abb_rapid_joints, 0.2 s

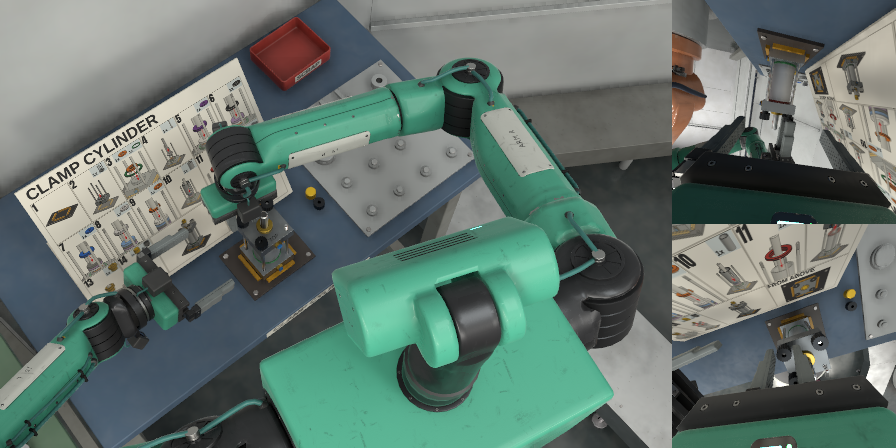R joints 71 13 -85 99 -109 92 82, 501 48 149, 0 1 -100, 5 -100 -1, 27. L joints 44 64 -84 114 -5 21 55, 463 135 138, 26 -94 -21, 96 26 0, 110. Torso joints 762. Base. Camera -90 230 1436, 36 -22 -91, -46 -89 4
T_ROB_R: MoveAbsJ [70.7,13.2,-85.5,99.0,-108.8,92.2,81.8], vmax, fine, tool0;
T_ROB_R: g_MoveTo 26.5;
T_ROB_L: MoveAbsJ [43.9,63.8,-83.9,114.0,-5.2,20.8,54.9], vmax, fine, tool0;
T_ROB_L: g_MoveTo 109.8;
Set_torso [762.2];
Set_base [0.0,0.0,0.0];

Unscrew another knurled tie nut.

T_ROB_R: MoveAbsJ [70.6,13.2,-85.4,98.9,-108.8,92.2,82.4], vmax, fine, tool0;
Set_base [0.0,0.2,0.0];
